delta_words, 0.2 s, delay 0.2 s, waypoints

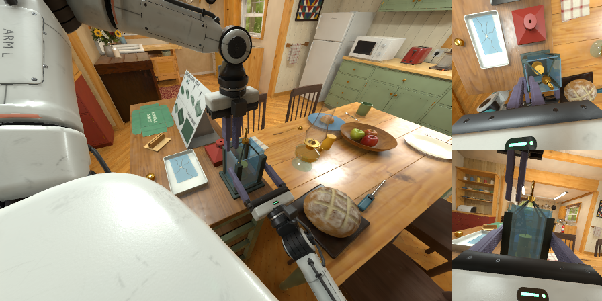R 75 390 360, -43 -17 89, 90 0 44, 112. L 17 299 365, 1 100 0, 90 0 43, 16. Base. Head 45 41. Camera 501, 0 66 75, 100 0 0

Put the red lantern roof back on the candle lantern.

R right 0 tipnear 1 close 7 L up 4 tipaway 0 B500500500 E496499
